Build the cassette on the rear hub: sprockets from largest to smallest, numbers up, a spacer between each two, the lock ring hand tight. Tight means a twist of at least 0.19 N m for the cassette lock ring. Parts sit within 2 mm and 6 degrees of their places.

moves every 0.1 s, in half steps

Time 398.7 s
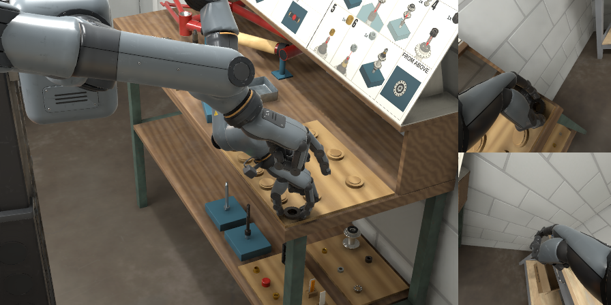C534 R523681510509600498599491489000t535577595i530610621m506540565r487538560e420602477 L535764593499600498400499502034t517481624i526430625m506431624r487460562e486659660

L498498499i500505499r500499497
L498496499
L499494502
L499492502r500499499e505488498
L500490500
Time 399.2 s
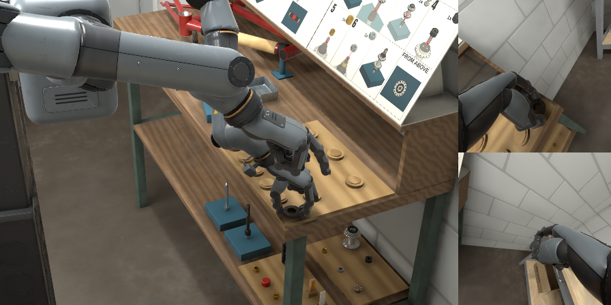C534 R523681510509600498599491489000t535577595i530610621m506540565r487538560e420603477 L534763593499600498400499502034t517481624i526430625m506431624r487458559e486658660

L501488498
L500488500
L500488500
hold
hold
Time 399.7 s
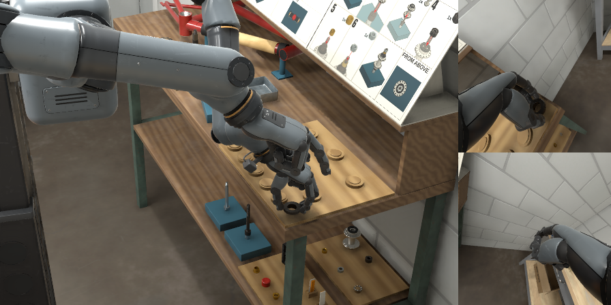C534 R523681510509600498599491489000t535577595i530610621m506540565r487538560e420603477 L534760593499600498400499502034t517481624i526430625m506431624r487458558e487656661

hold
L498494504
L498490508500498500500
L497484512500496500500
L495480515500496500500
